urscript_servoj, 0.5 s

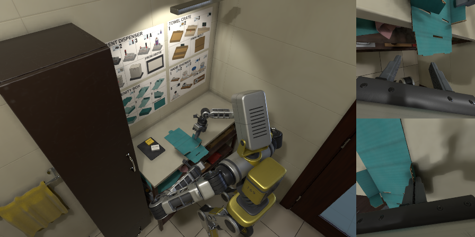R joints 72 28 -78 83 -92 76 -136, 492 -57 848, -3 35 -94, 11 -93 -35, 2. L joints 39 62 -84 139 -164 44 -90, 314 81 811, 45 -56 -69, -20 -82 54, 63. Torso joints 373. Base. Camera -257 662 2032, 58 -43 -69, -60 -80 0
servoj([1.2521, 0.4937, -1.3664, 1.4416, -1.6052, 1.3244, -2.3658]) # right
rq_move(251) # right
servoj([0.6884, 1.0735, -1.4681, 2.4240, -2.8621, 0.7656, -1.5769]) # left
rq_move(109) # left
set_torso([0.373])
set_base([0.000, 0.000, 0.0000])

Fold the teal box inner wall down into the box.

servoj([1.2463, 0.4888, -1.3735, 1.4357, -1.6119, 1.3213, -2.3693]) # right
rq_move(255) # right
servoj([0.5151, 1.0546, -1.3069, 2.3396, -2.8320, 0.7064, -1.7031]) # left
set_base([0.000, 0.000, -0.0001])
